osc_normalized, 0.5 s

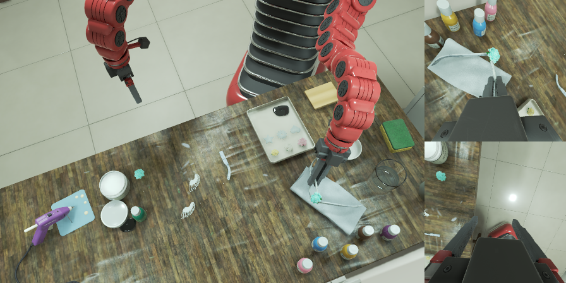R 692 -276 147, 0 0 -100, -64 -77 0, 80. L 728 316 57, 51 -9 -85, 27 -93 26, 7. Camera 1111 253 1021, -36 -24 -90, -42 91 -7

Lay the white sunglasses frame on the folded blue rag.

[0.000, 0.000, 0.000, 0.000, 0.000, 0.000, -1.00, 0.000, 0.002, -0.079, 0.000, 0.002, -0.014, 0.33]
